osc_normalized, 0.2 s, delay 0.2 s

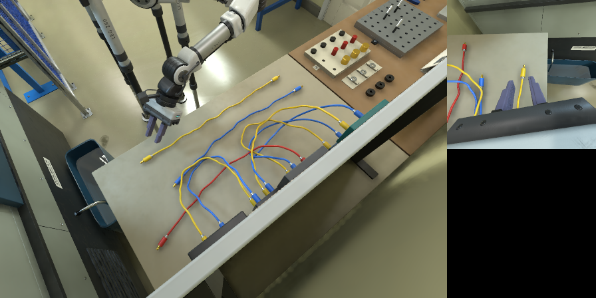R 629 -235 87, 22 -67 -71, -95 -32 2, 30. Base. Camera 1066 -259 769, -35 24 -90, 58 82 -1

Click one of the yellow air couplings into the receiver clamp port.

[0.001, -0.014, -0.040, -0.002, -0.002, -0.006, 0.46, 0.000, 0.000, 0.000]
